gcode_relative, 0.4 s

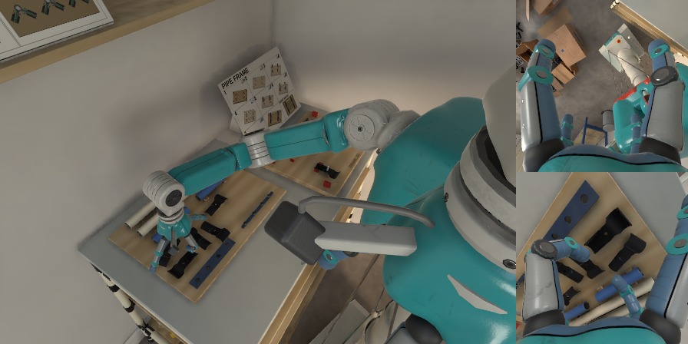R 419 -506 905, 0 0 -100, 30 -95 0, 41, tips 0 -27 111, 96 0 108, 0 27 111, -96 0 108. L 419 -17 1392, 0 0 -100, 0 -100 0, 126, tips 0 73 123, 73 0 123, 0 -73 123, -73 0 123. Base. Camera 547 -26 1616, -45 -55 -70, -78 63 0

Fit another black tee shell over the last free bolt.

T1 G91 G1 X-1.0 Y0.8 Z-36.7
T2 G91 G1 X-0.4 Y0.0 Z0.1
M100 (base) 0.2 0.0 0.0
